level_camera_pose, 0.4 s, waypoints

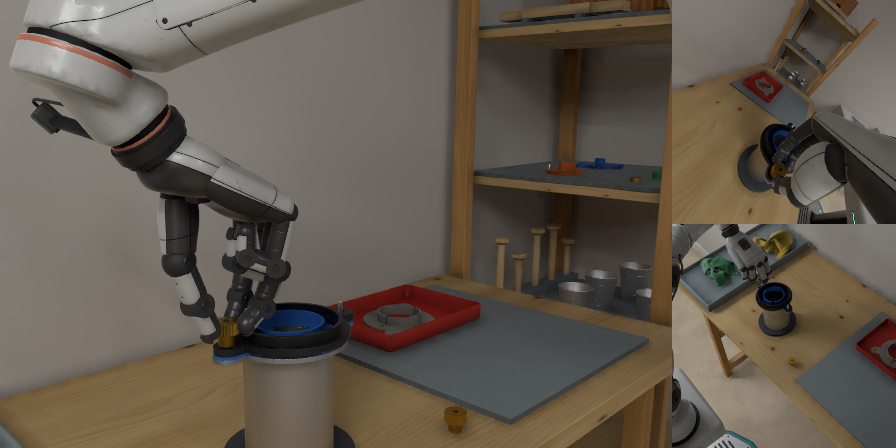R -111 216 651, 2 100 4, 71 -4 71, 15, tips 19 47 176, 35 85 179, 8 82 177, -14 61 79, -30 59 72. Base. Camera 404, 0 18 98, 100 0 0
R472554413502600504571496571015t500500500i500500500m500500500r500500500l500500500 B500500500

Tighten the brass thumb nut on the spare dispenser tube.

R472553413503600503572496569018t500499500i500501500m500501500 B500499500
